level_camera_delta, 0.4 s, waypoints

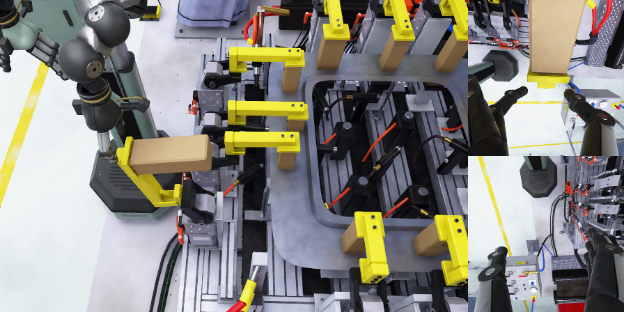R -489 727 678, 0 100 0, 100 0 -3, 126, tips 0 -75 145, 23 74 147, 0 74 147, -23 74 147. L -263 743 467, 2 99 -11, -2 -11 -99, 60, tips 0 39 145, 23 -103 129, 0 -38 147, -23 -103 129. Camera 2180, 0 86 50, 100 0 0

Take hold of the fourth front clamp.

R500500501500500500500 L501524499505500498494t500497500i500501500m500504500r500501500
